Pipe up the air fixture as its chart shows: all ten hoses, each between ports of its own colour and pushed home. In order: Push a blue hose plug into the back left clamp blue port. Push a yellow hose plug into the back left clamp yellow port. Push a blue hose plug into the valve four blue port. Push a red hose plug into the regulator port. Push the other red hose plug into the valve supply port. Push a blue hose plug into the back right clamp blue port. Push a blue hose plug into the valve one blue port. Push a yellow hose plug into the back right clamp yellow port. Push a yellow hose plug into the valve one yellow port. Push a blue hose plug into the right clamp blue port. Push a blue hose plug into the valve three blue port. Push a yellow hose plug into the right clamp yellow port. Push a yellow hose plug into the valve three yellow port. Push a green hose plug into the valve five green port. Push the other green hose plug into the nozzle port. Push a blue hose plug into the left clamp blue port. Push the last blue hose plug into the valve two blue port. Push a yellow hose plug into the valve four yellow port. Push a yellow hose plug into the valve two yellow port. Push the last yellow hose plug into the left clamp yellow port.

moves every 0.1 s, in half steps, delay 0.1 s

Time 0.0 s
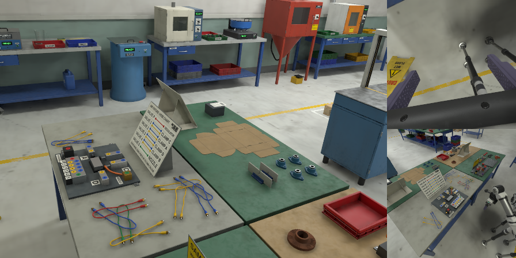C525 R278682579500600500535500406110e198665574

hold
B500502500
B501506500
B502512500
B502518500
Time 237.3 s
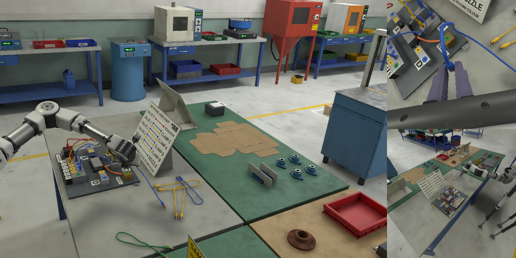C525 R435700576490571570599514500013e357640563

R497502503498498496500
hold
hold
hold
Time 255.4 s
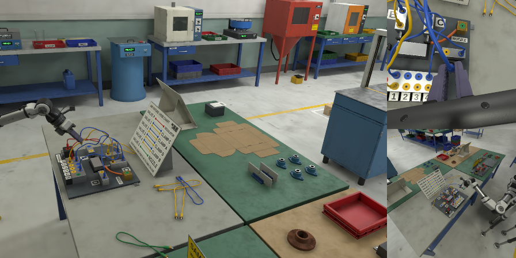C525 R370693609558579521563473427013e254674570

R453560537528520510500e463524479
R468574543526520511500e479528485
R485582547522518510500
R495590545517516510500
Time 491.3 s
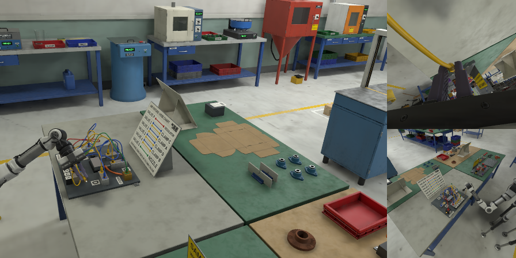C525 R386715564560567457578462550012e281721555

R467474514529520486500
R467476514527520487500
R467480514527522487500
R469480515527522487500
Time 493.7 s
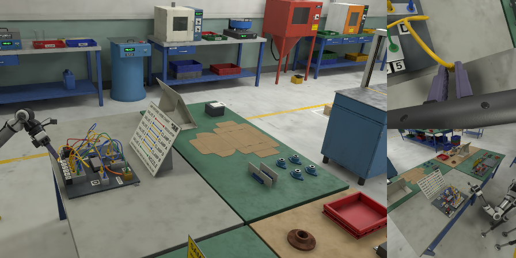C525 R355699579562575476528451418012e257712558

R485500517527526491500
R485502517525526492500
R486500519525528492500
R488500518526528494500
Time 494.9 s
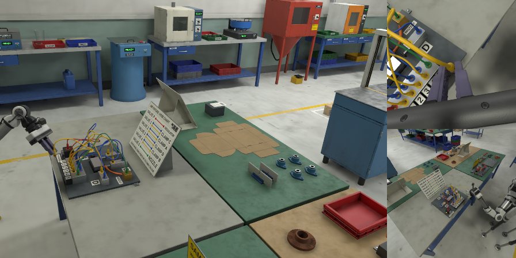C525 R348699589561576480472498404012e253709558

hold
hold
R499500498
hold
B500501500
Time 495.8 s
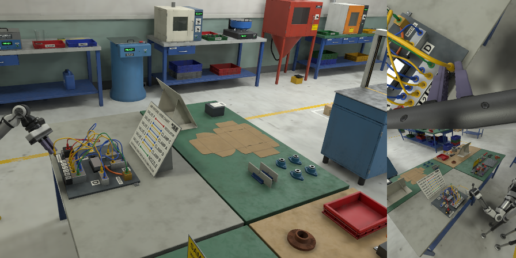C525 R347699592561577480470499405012e253709561

B503525500
B503529500
B503534500
B504537500
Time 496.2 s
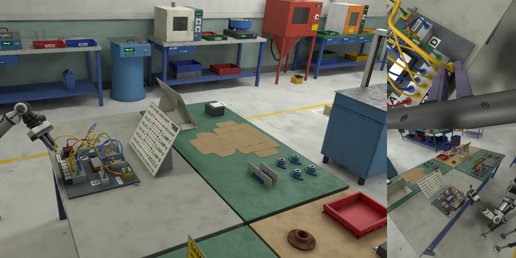C525 R344699603561577480470499405012e250709572

B504540500
B505542501
B504544501
B505545500
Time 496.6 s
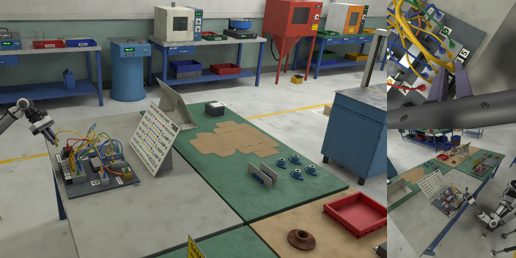C525 R339699618561577480470499405012e245709589

B505546500
B505546500
B505546500
B505545500
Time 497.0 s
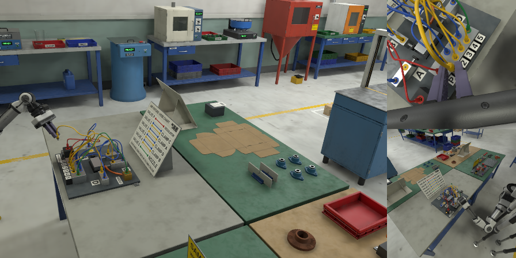C525 R334699638561576480470499405012e240709607

B504543500
B504540500
B504538500
B504535501
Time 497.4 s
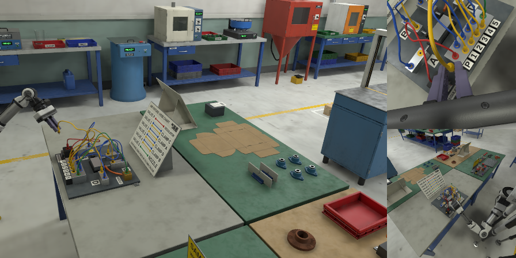C525 R330699652561576480470499405012e235709623

B503531501
B502526500
B502521500
B502516500
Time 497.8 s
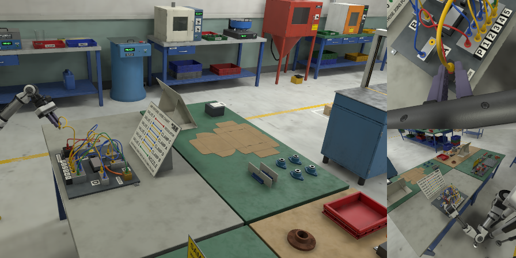C525 R326699664561576480470499405012e232709634

B502512500
hold
hold
hold
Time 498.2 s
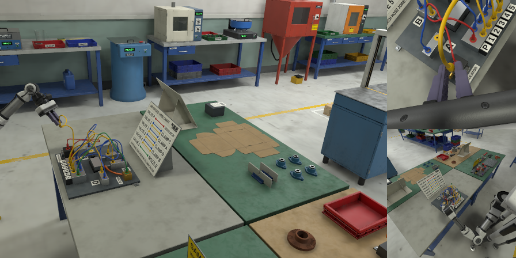C525 R325699669561576480470499405012e231709637

hold
hold
hold
hold
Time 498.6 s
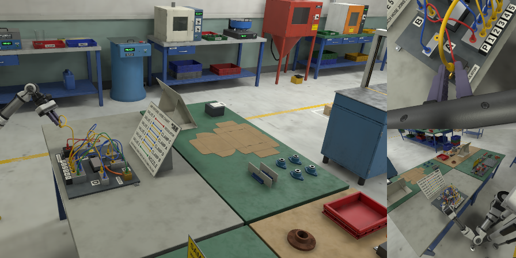C525 R325699668561576480470499405012e231709637

hold
R517504515500502500500
R536512530500506500500
R563526541500510500500
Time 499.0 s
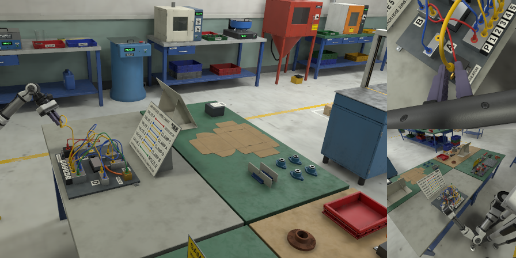C525 R330700672561576478467499405012e234708639

R578542541502510499500
R581560529502508499500e552498515
R574574512e542512502
R569584493e534530488
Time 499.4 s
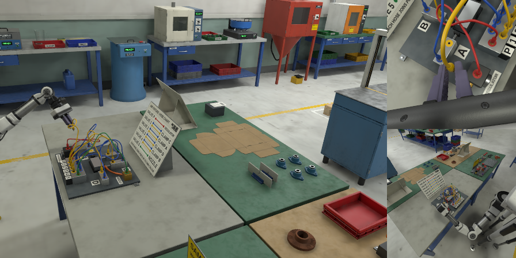C525 R346713677560576475463499407012e244707643

R566588477e533538480
R571578468e536534483
R577560466e541522489
R567542472
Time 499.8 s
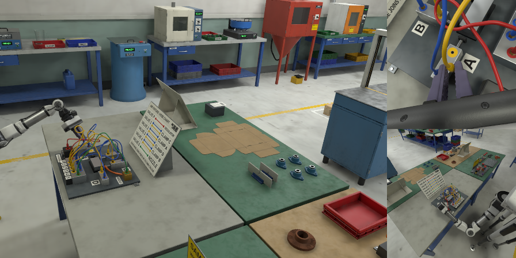C525 R360727671560577476463499407012e252713640

R548528480
R524514490
hold
hold
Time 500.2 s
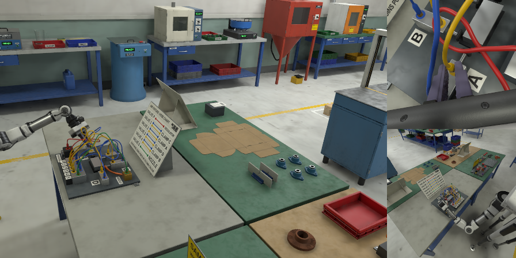C525 R365730669560576476463500407012e256714639

hold
hold
hold
hold
R501506497
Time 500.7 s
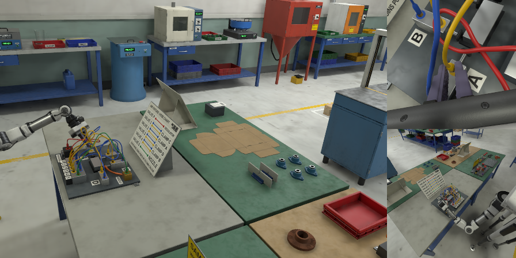C525 R365730669560576476463500407012e256714639

R502512495
R500512496
R499510498
R499508498
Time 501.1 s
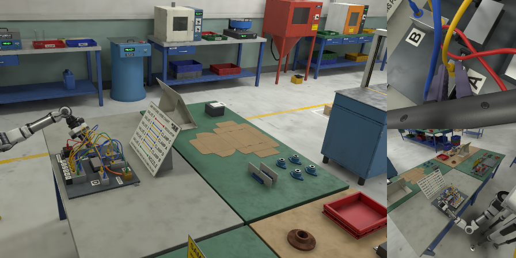C525 R365732668560576476463500407012e256716638

R499508498
R500506500
R500506500
hold
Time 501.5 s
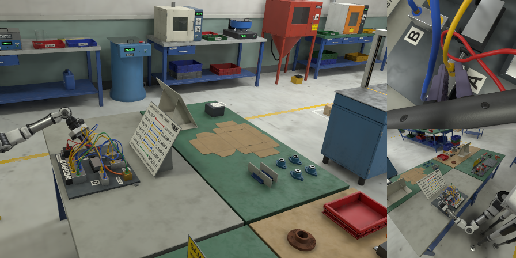C525 R365733669560576476463500407012e256716638

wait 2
R499506498
R499510498
R499514498
R499516498
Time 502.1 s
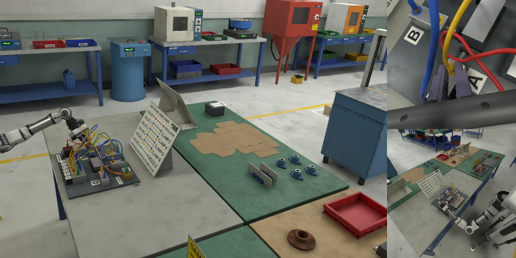C525 R365734669560576476463500407012e256717637

R499516498
R499518498
R499520498
R501520497
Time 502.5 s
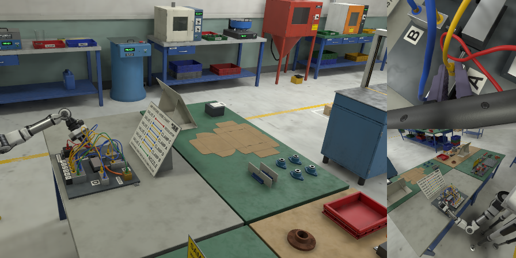C525 R365735669561576476463501407012e256718637

R499518498
hold
hold
R501512497
R501506497
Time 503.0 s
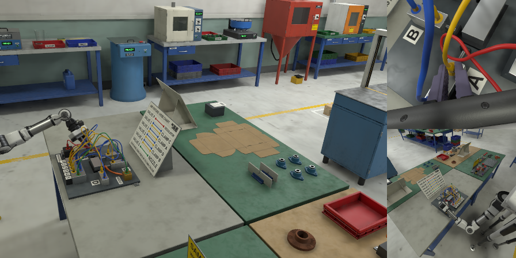C525 R365735669561575476463501407012e256718636

R502502499
R502498499
R502496499
hold
